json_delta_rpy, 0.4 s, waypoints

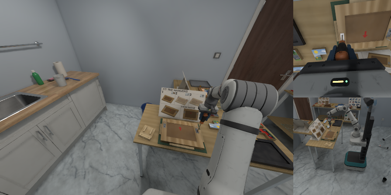R 610 -165 987, 0 1 -100, 4 100 1, 32. Base. Camera 11 166 1531, 82 15 -55, 18 -98 0

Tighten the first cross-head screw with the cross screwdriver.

{"arm": {"position": {"x": -0.9, "y": 0.8, "z": 3.1}, "rotation": {"roll": -0.2, "pitch": -0.3, "yaw": 0.0}, "grip": 0.01}, "base": {"forward": -0.2, "left": 0.0, "turn_left": 0.0}}
